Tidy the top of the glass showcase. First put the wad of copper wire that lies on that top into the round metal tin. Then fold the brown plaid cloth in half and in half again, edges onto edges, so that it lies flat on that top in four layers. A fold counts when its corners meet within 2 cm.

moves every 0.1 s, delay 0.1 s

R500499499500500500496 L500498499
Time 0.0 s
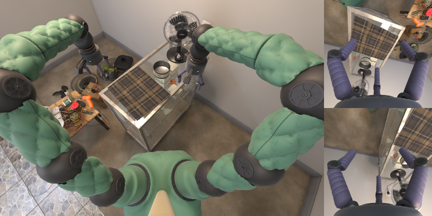C563 R535636362500600500400500492102e567547285 L422635375500600500400500492102e422554289

R498509508500503500500
R496524522500508500492
R494539535500512500500 L501499499
R492547543500514500488
R492550545501515500500
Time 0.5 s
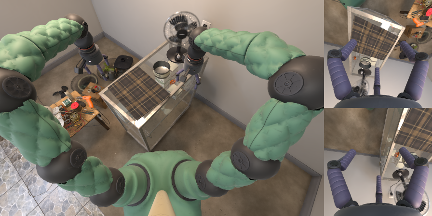C563 R534644370500600499400500501102e565549292 L422635375500600500400500492102e422554290

R492551545501516500483
R492551545501516500500
R491551545501516500485
R491551546501516500500
R492551546501516500496
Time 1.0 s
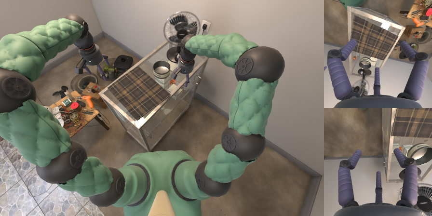C563 R530665388500600499402500522082e559562313 L422635375500600500400500492102e422554289

R492551546501516500500
R492551546501516500500
R492551546502516500500
R492552545502516500500
R491552545502515500500
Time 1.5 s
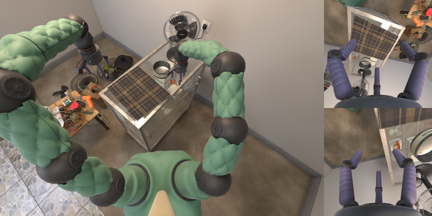C563 R526685407500600499410500543078e552581331 L422636375500600500400500492102e422554289

R491552544501515500500
R492551543501515500500
R493550540501515500500
R494543534502513500500
R496528521
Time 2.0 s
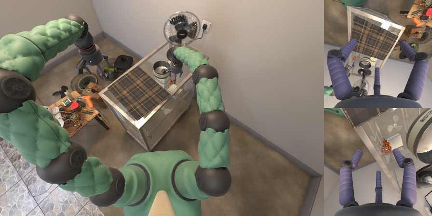C563 R523708425500600499422501562078e542615346 L422636374500600500400500492102e422554288

hold
R500503503501502500500
hold
R501499499
hold
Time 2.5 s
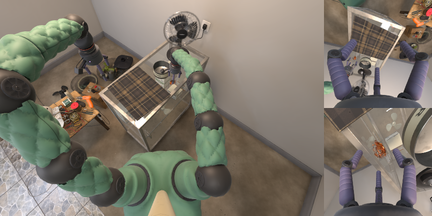C563 R522712428500600500424500565078e540621347 L422635374500600500400500492102e422554288

hold
hold
R501498497
R501497496
R502496496
hold
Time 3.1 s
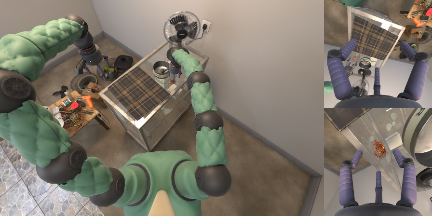C563 R522712428500600500424500565078e540620347 L422635374500600500400500492102e422554288

R501497497
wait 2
R501498498
hold
R501503498
R502513498
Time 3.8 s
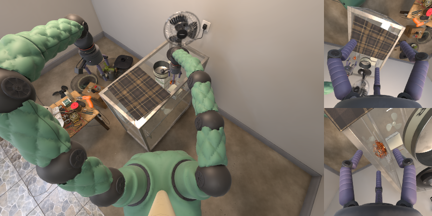C563 R522711428500600500424500565078e540620347 L422636374500600500400500492102e422554288

R502525499
R502532499
R501532499
R501526498
R501517498
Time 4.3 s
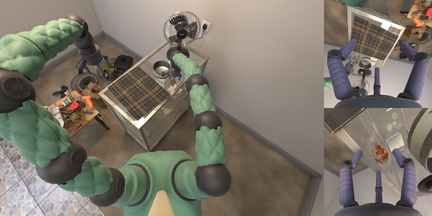C563 R523722428500600499424500565078e539630348 L422636374500600500400500492102e422554288

hold
hold
hold
R501499498501500500460
R501499498501500500460
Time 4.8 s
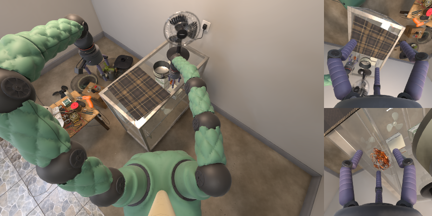C563 R523725428500600500424500565078e539632348 L422635374500600500400500492102e422554288

R501498498500500500460
hold
hold
hold
hold
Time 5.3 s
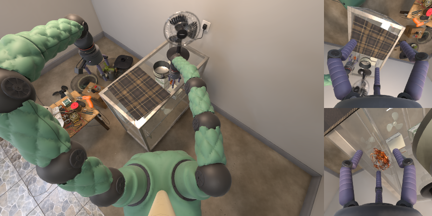C563 R523726428500600500424500565078e539632348 L422636374500600500400500492102e422554288

hold
R500499497500500500460
R500501497500500500460
R500502496500499500490
R500502497500499500490
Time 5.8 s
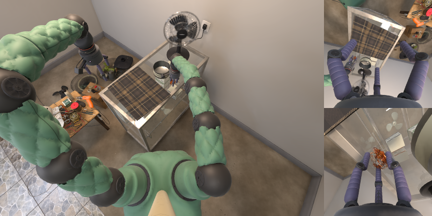C563 R523725429500600500424500565042e539631348 L422635375500600500400500492102e422554289

R500502497500500500490
hold
hold
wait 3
R499487499505504502500
R498471500509508504500
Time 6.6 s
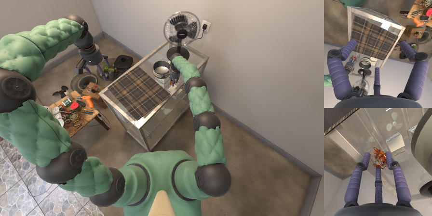C563 R523725429500600500424500565041e539631348 L422635375500600500400500492102e422554289

R496455503514512507500e520435494
R494446506515514508500
R489446510516515509500
R485448516516515509500
R479455523516515509500 L500499499
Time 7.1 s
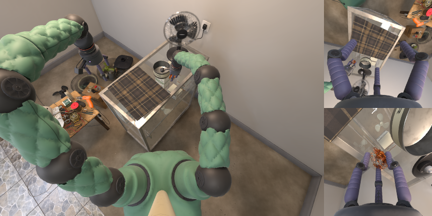C563 R519706432492597522439478576041e546605344 L422635375500600500400500492102e422554289

R474463528516515509500
R469474534517515509500
R466485537517515509500
R465498538517515509500
R465508536517515509500
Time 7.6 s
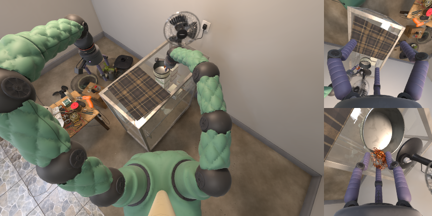C563 R507697446488589545459455579041e540604343 L422636374500600500400500492102e422554288

R474510527514511507500
R485507515
hold
hold
hold
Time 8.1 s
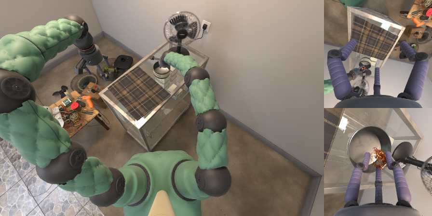C563 R501700453488582556470443577041e536611344 L422636374500600500400500492102e422554288

hold
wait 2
R501498499
R501498500
R501498500500501500500
R501499499
